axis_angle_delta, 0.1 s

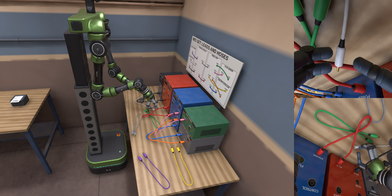R 437 -281 261, 22 22 -95, -71 70 0, 126, tips 0 -75 146, 12 74 147, -12 74 147. L 533 -89 52, 18 -42 -89, 91 41 0, 27, tips 0 22 130, 12 -21 131, -12 -22 131. Base. Camera 155 -1332 1061, 20 80 -56, 98 -21 4

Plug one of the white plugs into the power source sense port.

right position: 0.0 0.0 0.0; thumb: 0.0 0.0 0.0; index: 0.0 0.0 0.0; middle: 0.0 0.0 0.0
left position: -0.2 -0.1 -0.1; rotation: -0.87 -0.39 -0.30 3.3; gripper: 2.7; thumb: 0.0 0.1 0.0; index: 0.0 0.1 0.0; middle: 0.0 0.1 0.0
base: 0.0 0.0 0.0
